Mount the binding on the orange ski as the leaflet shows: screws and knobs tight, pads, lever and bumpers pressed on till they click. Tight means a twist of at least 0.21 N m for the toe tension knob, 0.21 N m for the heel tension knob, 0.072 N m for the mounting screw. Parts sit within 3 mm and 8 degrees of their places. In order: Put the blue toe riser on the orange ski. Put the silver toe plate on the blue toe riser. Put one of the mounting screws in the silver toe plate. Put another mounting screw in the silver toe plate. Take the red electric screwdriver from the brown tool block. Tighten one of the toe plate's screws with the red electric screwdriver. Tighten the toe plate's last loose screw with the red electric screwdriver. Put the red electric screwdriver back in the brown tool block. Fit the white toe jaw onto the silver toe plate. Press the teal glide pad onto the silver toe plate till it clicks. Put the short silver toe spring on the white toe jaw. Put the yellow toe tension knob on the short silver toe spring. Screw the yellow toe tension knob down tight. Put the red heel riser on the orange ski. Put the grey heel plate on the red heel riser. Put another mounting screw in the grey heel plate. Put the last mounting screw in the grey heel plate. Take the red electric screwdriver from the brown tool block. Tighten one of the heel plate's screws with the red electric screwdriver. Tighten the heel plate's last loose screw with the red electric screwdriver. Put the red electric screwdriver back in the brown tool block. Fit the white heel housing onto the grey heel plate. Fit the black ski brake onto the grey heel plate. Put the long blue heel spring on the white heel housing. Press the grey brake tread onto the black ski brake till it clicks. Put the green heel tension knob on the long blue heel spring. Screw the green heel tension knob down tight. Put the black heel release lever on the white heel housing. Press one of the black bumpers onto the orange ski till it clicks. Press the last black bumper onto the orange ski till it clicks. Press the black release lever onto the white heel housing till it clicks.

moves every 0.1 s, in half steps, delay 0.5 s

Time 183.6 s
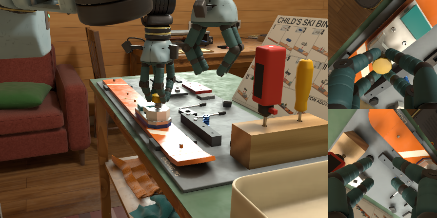C518 R525533422500600500409500542029t518478631i519522631m481522631r481478631e482492366 L498556455500600500549500587005t519512631i519491632m481492632r481508632e464499531

L496498505500666500500
L496498505498666499500
L496498505498666499500
L497498503498666499500i500538466e499506448
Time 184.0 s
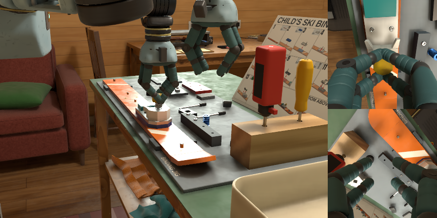C518 R525533422500600499409500542029t518478631i519522631m481522631r481478631e482493366 L497557455499600500598501517000t520503627i519497629m481499629r481504630e464498531

L497498503499666498500r500460465
L497500503500666500500
L497500503500666500500r500460464
L497498503500666500500m500534470
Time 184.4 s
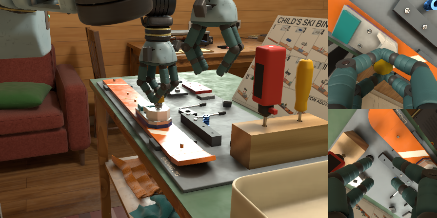C518 R525533423500600499409500542029t518478631i519522631m481522631r481478631e482492366 L497557455499600500576501435000t520502626i519496630m481499628r481505631e464497531

L495498503498666499500
L495500503498666499500
L495500503500666500500r500458463
L494500505500666500500i500540464r500457462
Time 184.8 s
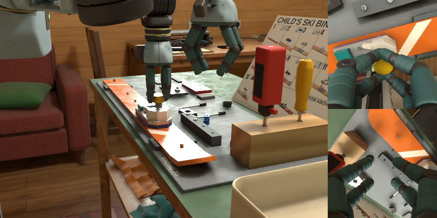C518 R525533423500600499409500542029t518478631i519522631m481522631r481478631e482493366 L497557455500600500497500400000t520501626i519496630m481500628r481505631e464497531

L494498505500668500500m500532471
L494498505500668500500r500455461
L494498505500668500500r500457462
L494500505500660500500i500543463m500530472
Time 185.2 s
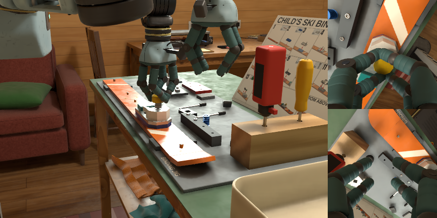C518 R525533423500600499409500542029t518478631i519522631m481522631r481478631e482493366 L498557455500600500415500447000t520500625i519495631m481501627r481508632e464496531

L494500506501620502500m500529473
L494504506501572502500r500453461
Lt497485489r500453460
L496506507500514500500
